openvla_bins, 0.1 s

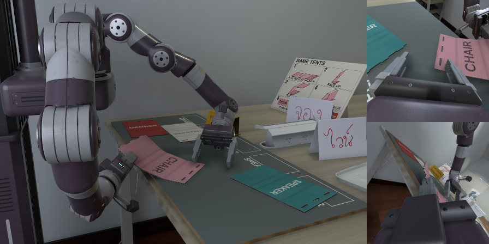R -149 104 936, 29 -36 89, 52 -72 -46, 2. L 84 112 973, -28 71 -65, -94 -7 32, 94. Base. Camera 400, 0 -96 -27

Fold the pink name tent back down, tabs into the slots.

129 126 126 133 126 139 0 128 128 128 128 128 128 255 128 128 128
